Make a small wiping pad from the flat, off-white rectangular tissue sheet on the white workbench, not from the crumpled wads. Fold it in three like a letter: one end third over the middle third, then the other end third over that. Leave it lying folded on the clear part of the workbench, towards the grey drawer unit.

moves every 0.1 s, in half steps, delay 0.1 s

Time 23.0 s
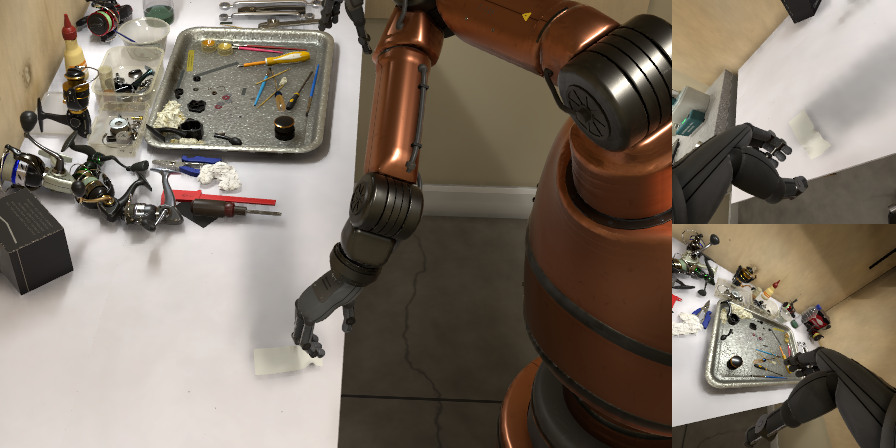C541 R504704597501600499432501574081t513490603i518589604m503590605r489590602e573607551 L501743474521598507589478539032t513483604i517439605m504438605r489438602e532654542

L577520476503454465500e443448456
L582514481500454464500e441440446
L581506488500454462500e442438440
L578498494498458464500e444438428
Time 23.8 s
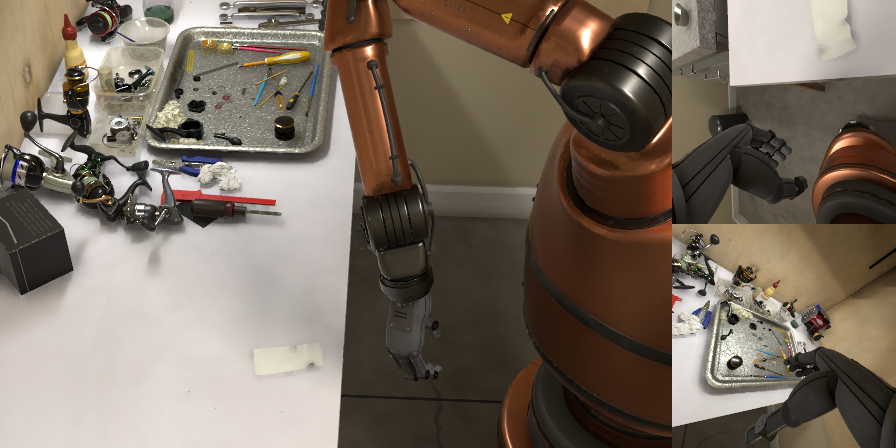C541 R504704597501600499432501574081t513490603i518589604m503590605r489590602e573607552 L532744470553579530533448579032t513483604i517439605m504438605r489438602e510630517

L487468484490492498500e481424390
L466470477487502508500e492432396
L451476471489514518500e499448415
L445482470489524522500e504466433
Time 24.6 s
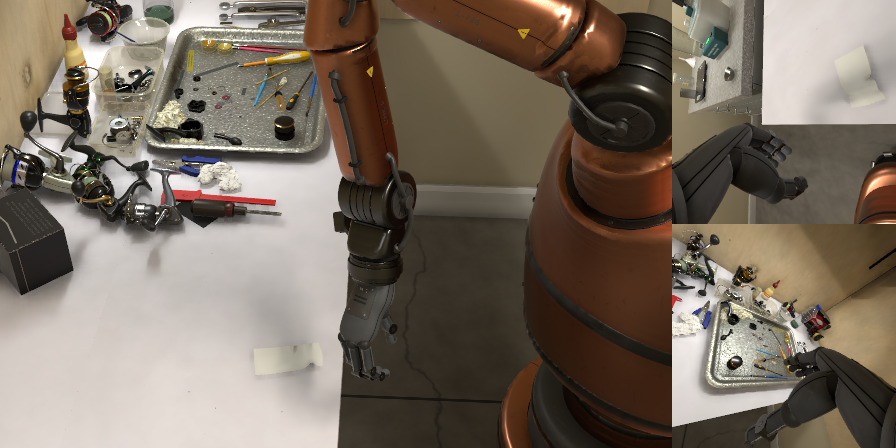C541 R504704597501600499432501574081t513490603i518589604m503590605r489590602e573607552 L513736461539592507560469574032t513483604i517439605m504438605r489438602e506609483

L441512527502550524500
L449512536504546524500
L456512541505542521500
L463510546507538519500
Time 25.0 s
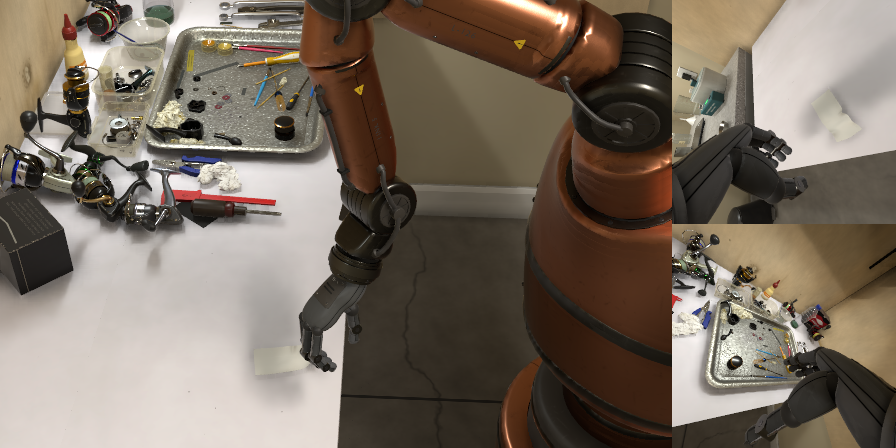C541 R504704597501600499432501574081t513490603i518589604m503590605r489590602e573607552 L501739467524597497586481547032t513483604i517439605m504438605r489438602e504612480

L470506545509534517500
L478504542510528515500
L481502535510522513500
L486500526508516511500
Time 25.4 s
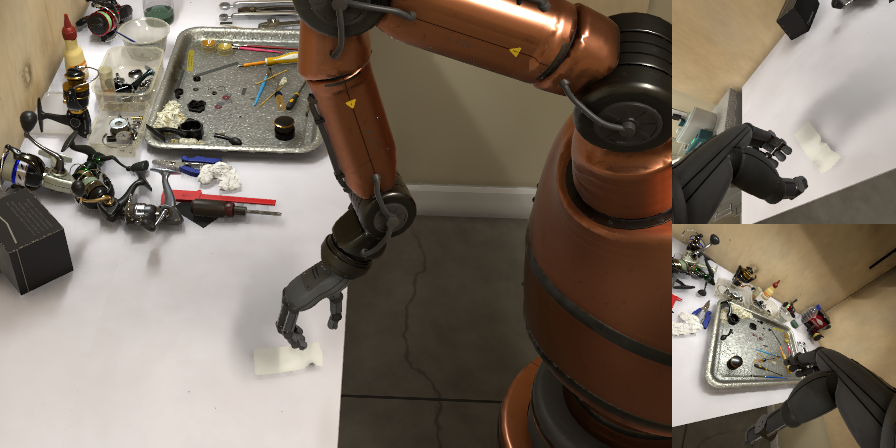C541 R504704597501600499432501574081t513490603i518589604m503590605r489590602e573607552 L494740477511599499596489525032t513483604i517439605m504438605r489438602e503616479

L493500519505510507500
hold
L500498502
L500498500500500500500
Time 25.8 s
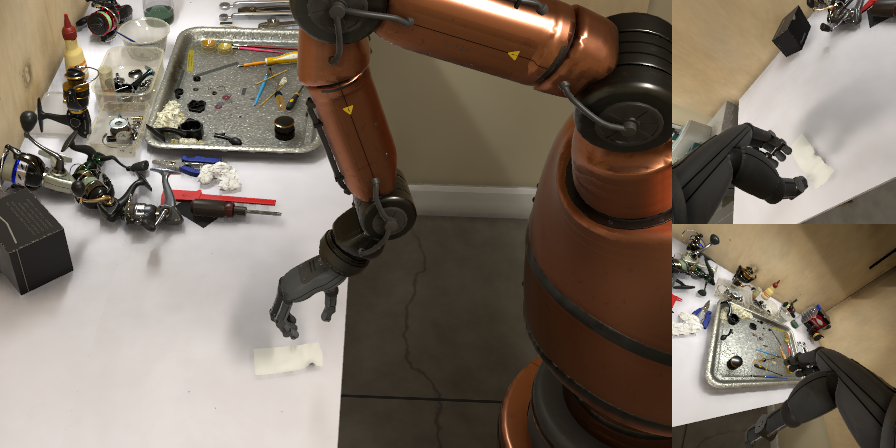C541 R504704597501600499432501574081t513490603i518589604m503590605r489590602e573607551 L492740480507600501598493518032t513483604i517439605m504438605r489438602e502618478

hold
hold
L502522500500502500500
L502544500
L500554500
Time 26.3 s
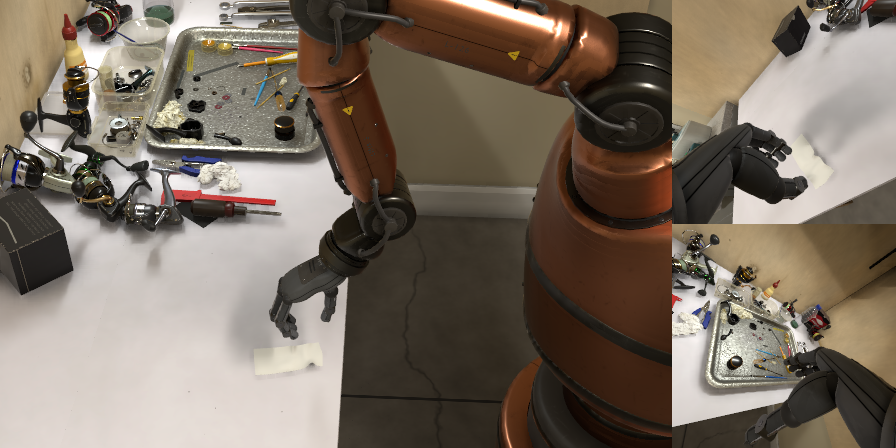C541 R504704597501600499432501574081t513490603i518589604m503590605r489590602e573607551 L492742480507600501598493517032t513483604i517439605m504438605r489438602e501619478

L500552500
L500540502
L500526502
L502514500
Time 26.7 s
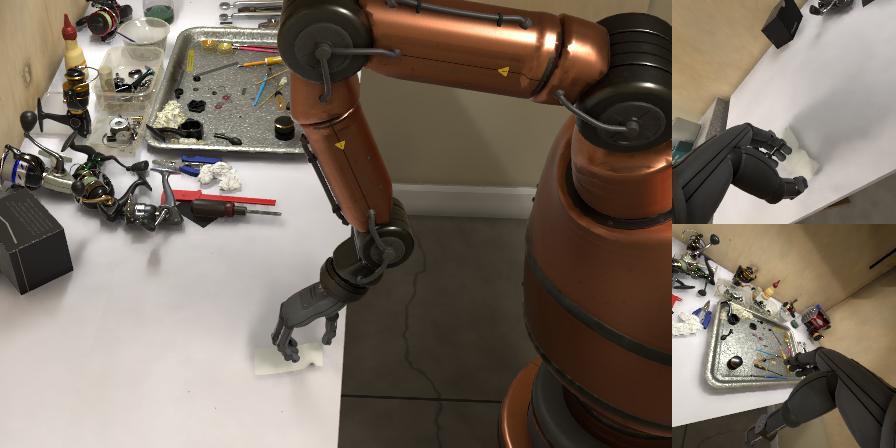C541 R504704597501600499432501574081t513490603i518589604m503590605r489590602e573607551 L492753481507600501598493517032t513483604i517439605m504438605r489438602e499631479

hold
hold
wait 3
L498502500
L496504501
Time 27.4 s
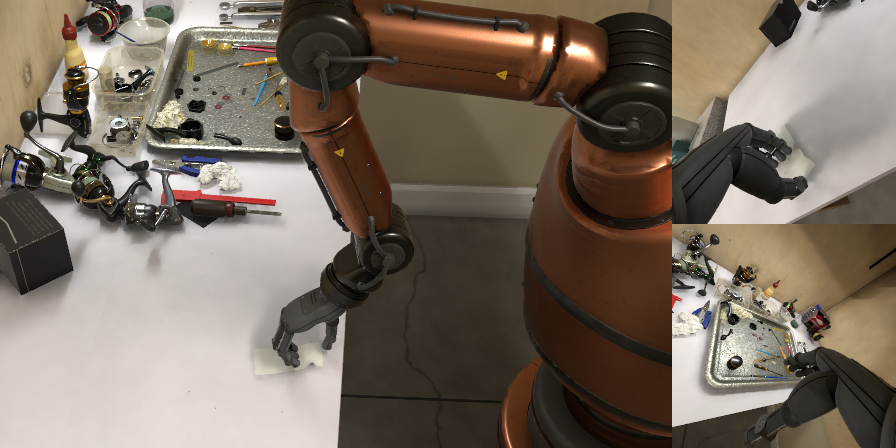C541 R504704597501600499432501574081t513490603i518589604m503590605r489590602e573607551 L492755481507600501598493517032t513483604i517439605m504438605r489438602e498633480

L498506498
L500506498
L502506500
L502504500
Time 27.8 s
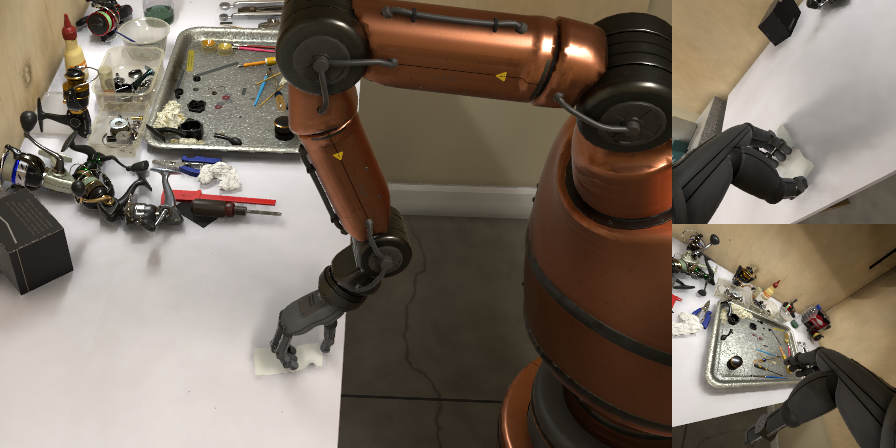C541 R504704597501600499432501574081t513490603i518589604m503590605r489590602e573607551 L492756480507600501598493517032t513483604i517439605m504438605r489438602e498634480

L500498500
hold
L500500500
hold
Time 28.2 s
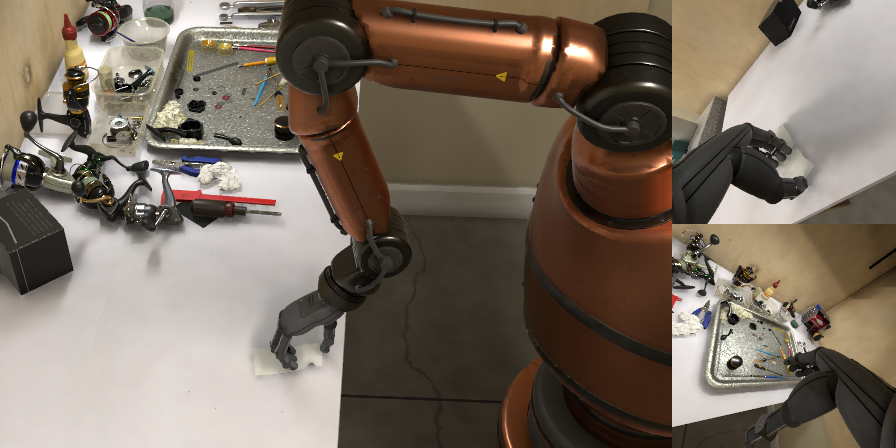C541 R504704597501600499432501574081t513490603i518589604m503590605r489590602e573607551 L492756480507600501598493517032t513483604i517439605m504438605r489438602e498634480

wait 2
L502496502
L504494501
L504494501
L505498503
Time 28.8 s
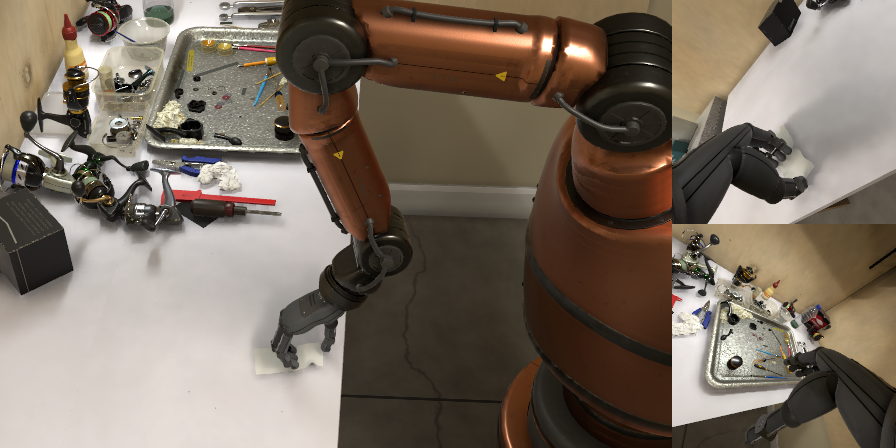C541 R504704597501600499432501574081t513490603i518589604m503590605r489590602e573607551 L492755481507600501598493517032t513483604i517439605m504438605r489438602e498633480

L502502502
L500504500
hold
hold
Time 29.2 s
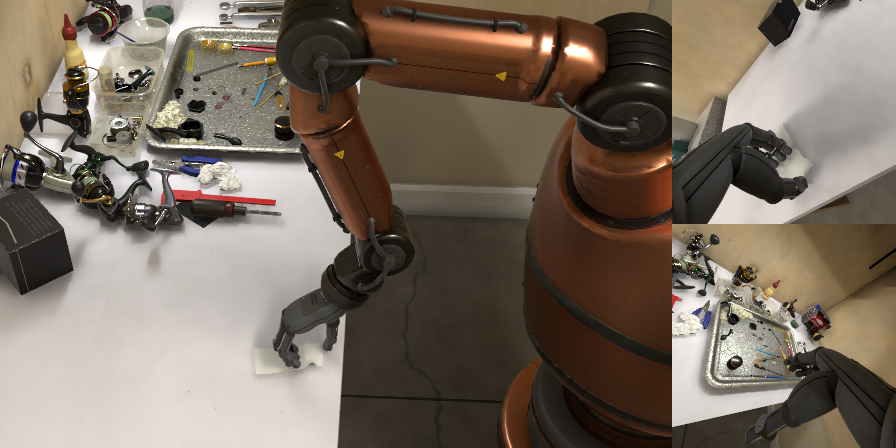C541 R504704597501600499432501574081t513490603i518589604m503590605r489590602e573607551 L492756481507600501598493517032t513483604i517439605m504438605r489438602e498634480

L502500500
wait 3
L500500500
hold
L502500502
L506500501
L510502502
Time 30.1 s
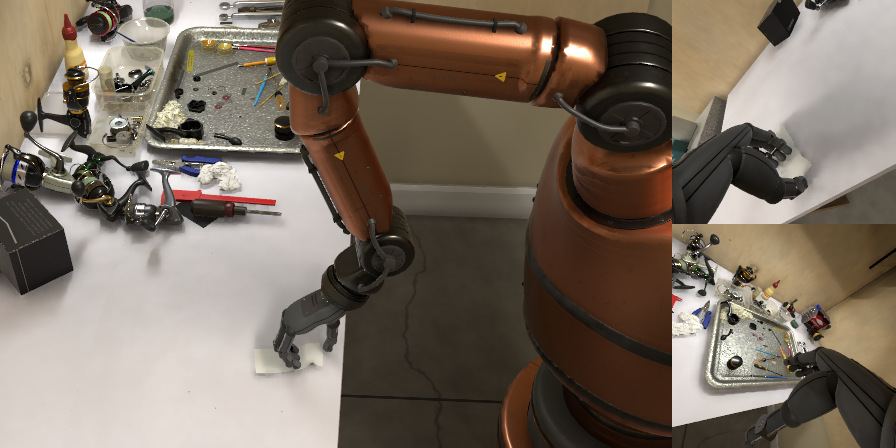C541 R504704597501600499432501574081t513490603i518589604m503590605r489590602e573607551 L493756481507600501598493517032t513483604i517439605m504438605r489438602e498634480

L516502502
L521502503
L521502503i501500500
L521500503
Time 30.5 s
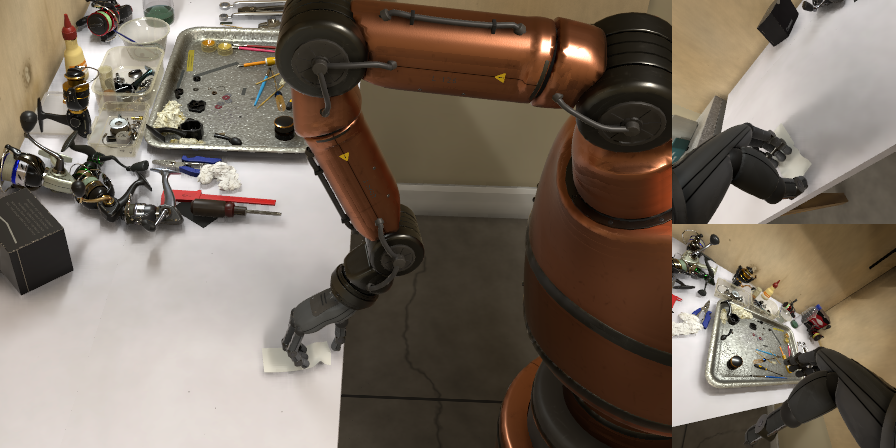C541 R504704597501600499432501574081t513490603i518589604m503590605r489590602e573607551 L496756482507600501598493517032t513483604i517438605m504438605r489438602e498635481

L521500503
L519500503
L519500503
L514500502
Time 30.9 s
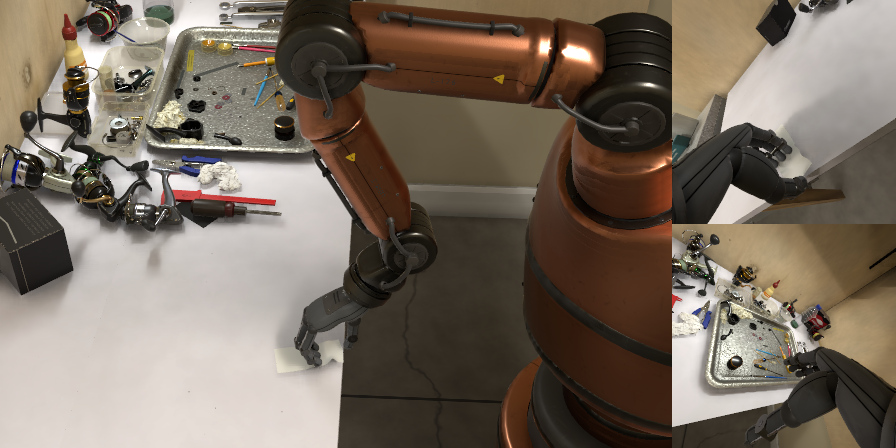C541 R504704597501600499432501574081t513490603i518589604m503590605r489590602e573607551 L500756482507600501598493517033t513483604i518438605m504438605r489438602e498636481

L512500502i499500500
hold
hold
L502500500
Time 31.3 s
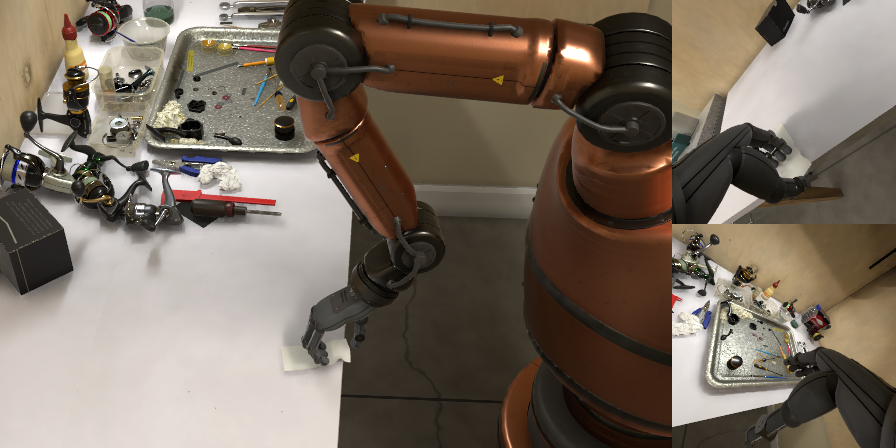C541 R504704597501600499432501574081t513490603i518589604m503590605r489590602e573607551 L502756483507600501598493517033t513483604i517438605m504438605r489438602e498637482

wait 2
L500500500
L502502500499500506500
L504502501498500514500
L508504501497500521500
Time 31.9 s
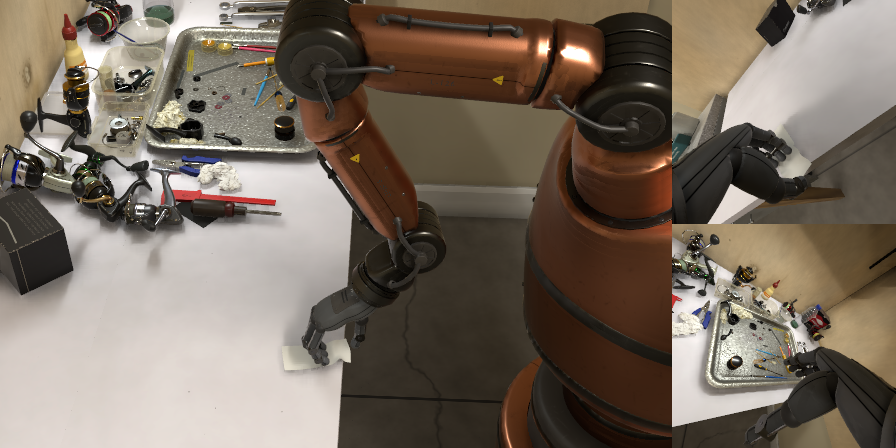C541 R504704597501600499432501574081t513490603i518589604m503590605r489590602e573607551 L502756483505600501598495517032t513483604i517438605m504438605r489438602e498638482

L506504501495500523500
L506504501495500523500
L506504501495500523500
L508504501497500523500
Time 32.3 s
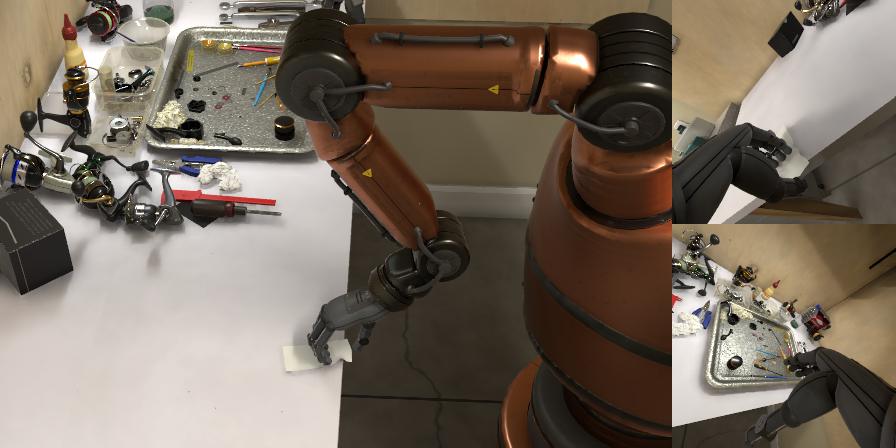C541 R504704597501600499432501574081t513490603i518589604m503590605r489590602e573607551 L503757483489599498598511517033t513483604i517438605m504438605r489438602e498647486

L506504501497500523500
L504504501497500519500
hold
hold
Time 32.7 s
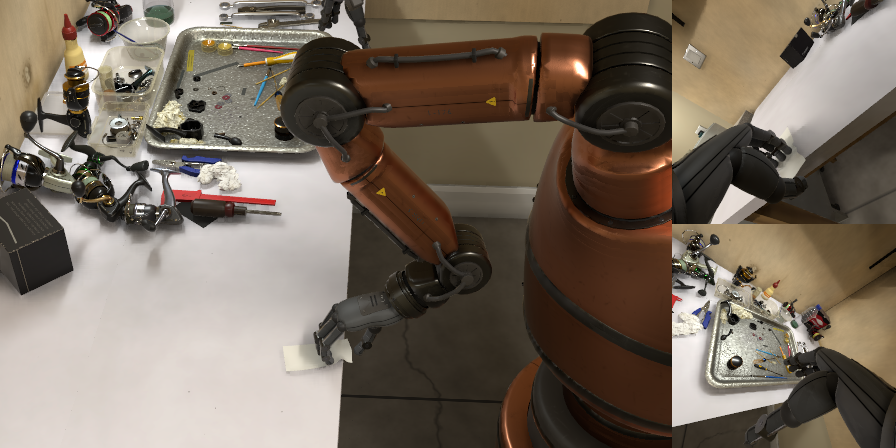C541 R504704597501600499432501574081t513490603i518589604m503590605r489590602e573607551 L504758483474596496595526516033t513483604i517438605m504438605r489438602e499657488

hold
Lt500495500
L502500500t501489500
hold
hold
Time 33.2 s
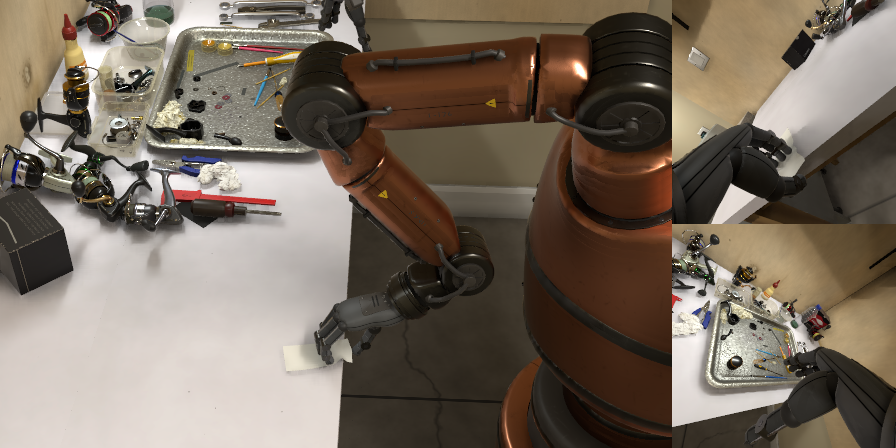C541 R504704597501600499432501574081t513490603i518589604m503590605r489590602e573607551 L504758483473596495595527516028t513479604i517438605m504438605r489438602e499658489

hold
hold
hold
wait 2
L498496500502500490500
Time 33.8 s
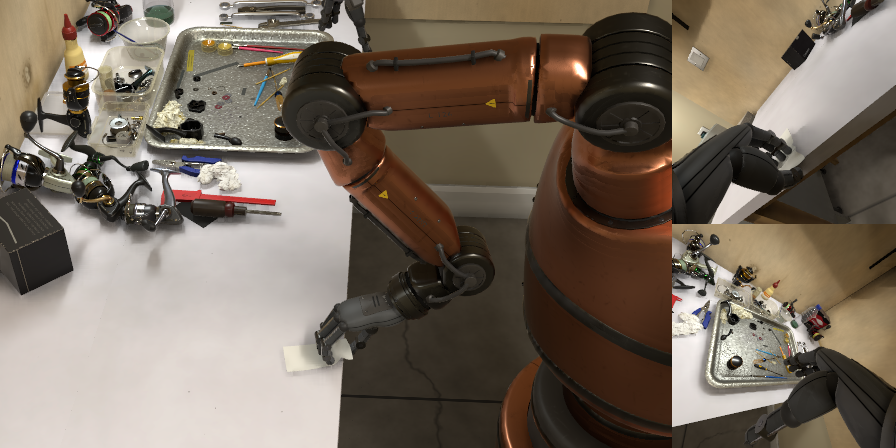C541 R504704597501600499432501574081t513490603i518589604m503590605r489590602e573607551 L504758483473596495595527516022t514472604i517438605m504438605r489438602e499658489

L498494498505500477500
L496494499504500471500
L496494499504500471500
L496494499506500471500
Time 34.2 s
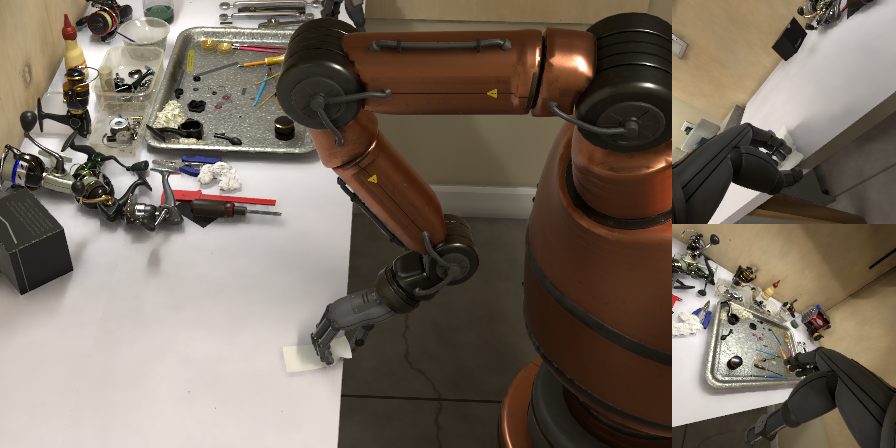C541 R504704597501600499432501574081t513490603i518589604m503590605r489590602e573607552 L504757483489599498598511517022t514472604i517438605m504438605r489438602e498650486

L498494498506500473500
L500496500503500481500
L500498500
hold
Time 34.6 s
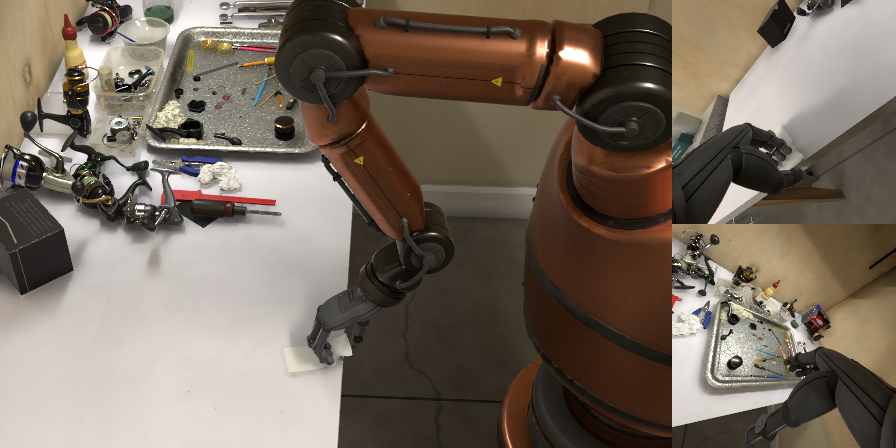C541 R504704597501600499432501574081t513490603i518589604m503590605r489590602e573607551 L504756483505600501598495517022t514472604i517438605m504438605r489438602e498639483

hold
hold
L494498499502500486500t499503500i500505500m500505500r500506500
L490496498506500471500
L488496498506500463500m500505500r500506500
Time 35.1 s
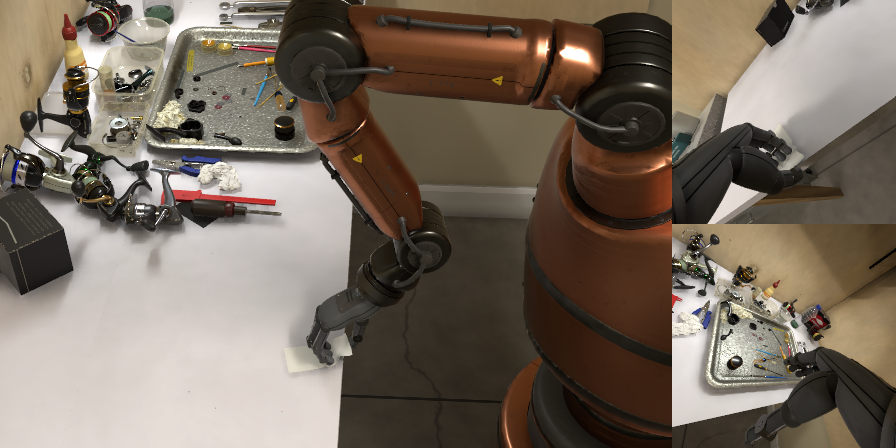C541 R504704597501600499432501574081t513490603i518589604m503590605r489590602e573607551 L503756483509600501598491517021t514473604i517439605m504439605r489439603e498637482

L488498498506500463500m500502500r500504500
L488498498506500463500t500496499i500501500
L491498497505502465500t500494499i500501500r500502500
L496498499503500477500
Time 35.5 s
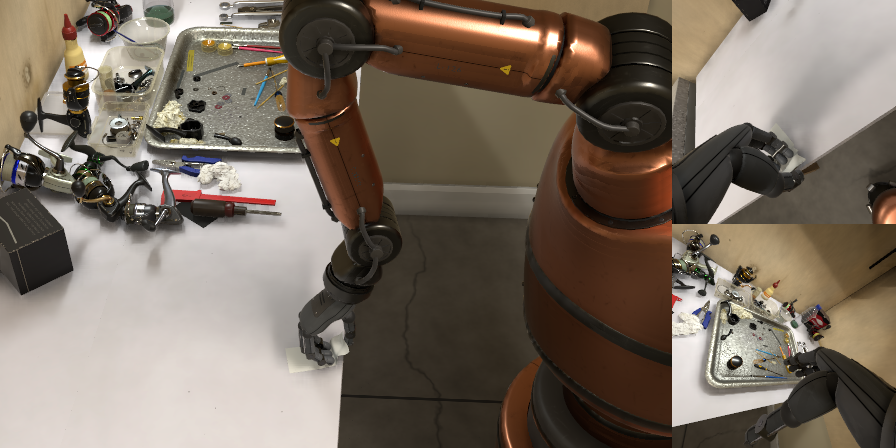C541 R504704597501600499432501574081t513490603i518589604m503590605r489590602e573607551 L501755483535593506592464516018t513475604i517444605m504444605r489446603e499627478

Li500501500r500501500
Lt500498500m500501500r500502500
Li500501500
Lt500498500i500501500
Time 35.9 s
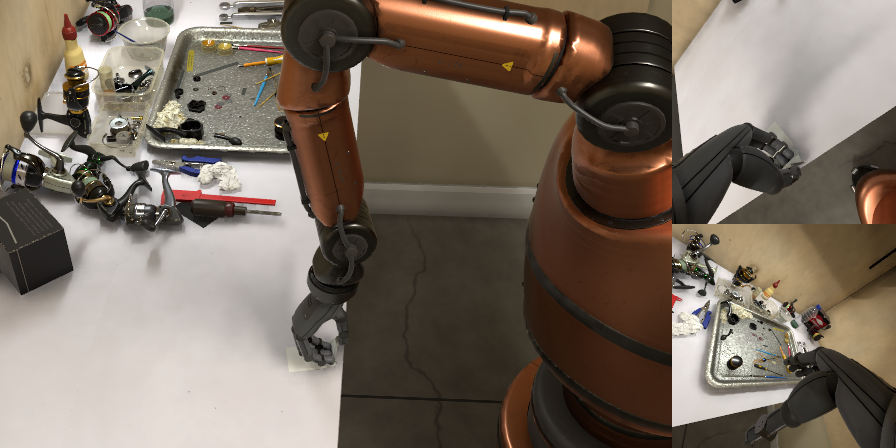C541 R504704597501600499432501574081t513490603i518589604m503590605r489590602e573607551 L501755483545589508588455516012t513469603i517446605m504444605r489448603e500626478

Lt500499500m500501500r500501500
Lt500501500r500501500
Lr500502500
hold
Lt499502501i500499500
hold
Lt500499500
